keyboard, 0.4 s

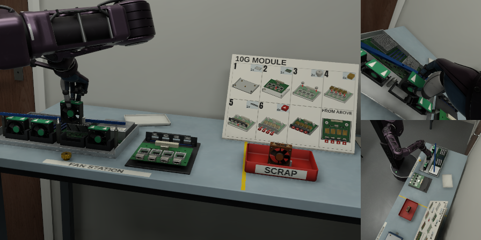R -300 314 1058, 0 100 0, 19 0 98, 20, tips 12 23 104, 20 55 105, 5 56 105, -8 35 48, -18 34 43. Base. Camera 447, 2 31 95, 100 -5 0

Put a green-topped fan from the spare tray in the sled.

> f21 x15
